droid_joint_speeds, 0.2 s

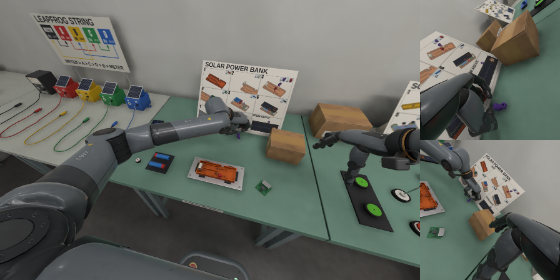R joints 112 122 -113 129 -84 48 -172, 436 -270 183, 0 0 -100, 94 34 0, 96, tips 17 -13 122, 29 106 123, 6 107 125, -18 107 121. L joints 56 38 -63 90 53 -43 10, 665 -7 25, 19 -4 -98, -59 79 -15, 9, tips 17 -28 107, 26 -64 109, 6 -43 75, -13 -40 66. Torso joints 579. Base. Camera 128 17 533, 66 14 -74, 21 -98 0

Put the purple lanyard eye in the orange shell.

[0.00, 0.00, 0.00, 0.00, 0.00, 0.00, 0.00, 0.00, 0.000, 0.000, 0.000, 0.000, 0.000, 0.000, 0.000, 0.000, 0.000, 0.000, 0.000, 0.000, -0.03, -0.01, -0.01, -0.01, -0.03, 0.02, 0.01, 0.90, 0.000, 0.000, 0.000, 0.000, 0.000, 0.000, 0.000, 0.000, 0.000, 0.000, 0.000, 0.000, 0.000, 0.000, 0.000, 0.00]
